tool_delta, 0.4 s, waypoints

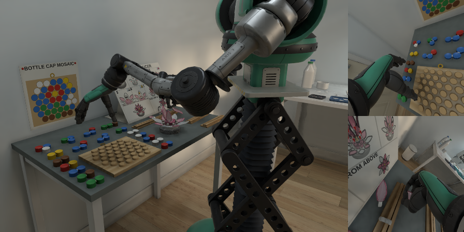R -6 442 1425, 3 100 4, 59 -5 81, 0, tips 17 35 106, 19 55 108, 7 44 64, -10 42 58, -22 41 52. L -270 310 868, 0 100 0, 100 0 0, 96, tips 15 12 123, 21 -106 124, 4 -106 125, -13 -107 122, -28 -104 102. Base. Camera 476, 0 32 95, 100 -1 0

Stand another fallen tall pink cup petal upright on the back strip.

R498501511500500500501t501505498i501497498m500500500r500500500l500500500 L500500500500500500500 B500500500
